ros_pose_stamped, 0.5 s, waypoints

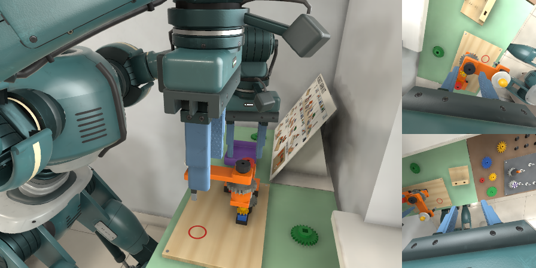R 421 -268 1095, 0 0 -100, -1 -100 0, 54. L 436 -8 974, 0 0 -100, -99 -16 0, 46. Base. Camera 483 -530 1253, -23 88 -42, 97 25 0
right_pose: {position: {x: 0.4207, y: -0.2680, z: 1.0949}, orientation: {x: -1.000, y: 0.005, z: 0.001, w: 0.001}}
right_gripper: {position: 0.0544}
left_pose: {position: {x: 0.4360, y: -0.0082, z: 0.9739}, orientation: {x: 0.763, y: -0.646, z: -0.001, w: 0.001}}
left_gripper: {position: 0.0464}
base: {forward: 0.0000, left: 0.0000, turn_left: 0.000}

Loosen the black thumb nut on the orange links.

right_pose: {position: {x: 0.4205, y: -0.2680, z: 1.0951}, orientation: {x: -1.000, y: 0.005, z: 0.001, w: 0.001}}
left_pose: {position: {x: 0.4351, y: -0.0086, z: 0.9455}, orientation: {x: 0.804, y: -0.594, z: 0.001, w: -0.002}}
left_gripper: {position: 0.0224}
base: {forward: -0.0002, left: 0.0000, turn_left: 0.000}
